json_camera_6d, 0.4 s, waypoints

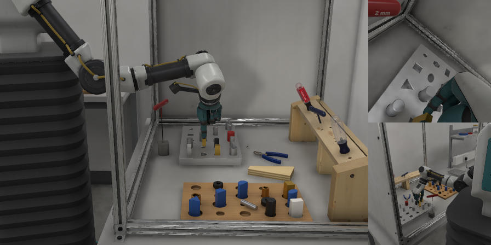R 63 33 1355, 0 95 32, 3 -32 95, 1, tips 15 35 124, 16 57 125, 7 45 62, -10 43 56, -22 42 51. Base. Camera 1315, -1 -95 -32
{"arm": {"position": [0.063, 0.033, 1.355], "rotation": [-0.999, -0.006, 0.034, 0.035, -0.320, 0.947], "gripper": 0.001, "thumb": [0.015, 0.035, 0.124], "index": [0.016, 0.057, 0.125], "middle": [0.007, 0.045, 0.062], "ring": [-0.010, 0.043, 0.056], "little": [-0.022, 0.042, 0.051]}, "base": [0.000, 0.000, 0.000]}

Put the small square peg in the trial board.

{"arm": {"position": [0.060, 0.036, 1.357], "rotation": [-0.999, -0.005, 0.053, 0.052, -0.313, 0.948], "gripper": 0.001, "thumb": [0.016, 0.047, 0.121], "index": [0.018, 0.046, 0.121], "middle": [0.007, 0.045, 0.062], "ring": [-0.010, 0.043, 0.056], "little": [-0.022, 0.042, 0.051]}, "base": [0.000, 0.000, 0.000]}
